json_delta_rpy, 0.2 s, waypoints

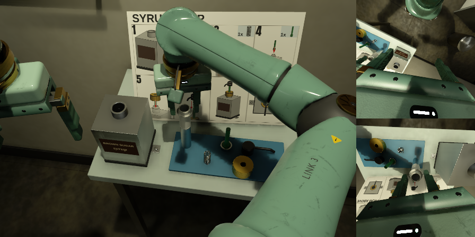R 507 -272 167, -1 0 -100, 0 100 0, 42. L 347 -39 337, 0 0 -100, 0 100 0, 110. Camera 74 -244 696, 61 -2 -79, -10 -99 -6

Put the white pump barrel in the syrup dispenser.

{"right": {"position": {"x": -0.2, "y": 0.6, "z": 0.4}, "rotation": {"roll": 0.3, "pitch": -0.4, "yaw": 0.0}, "grip": 0.35}, "left": {"position": {"x": -0.2, "y": -0.1, "z": 0.1}}}
